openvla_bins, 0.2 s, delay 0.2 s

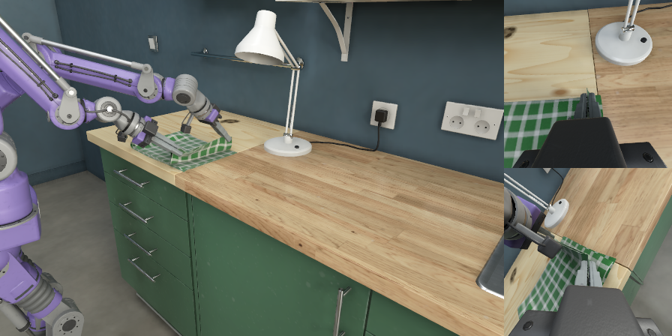R -226 -52 1121, 73 45 52, -19 86 -48, 3. L -86 -103 1238, 46 53 71, 72 25 -65, 3. Camera 445, 0 -92 -39

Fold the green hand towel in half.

111 99 135 117 132 103 0 110 99 134 120 132 119 0
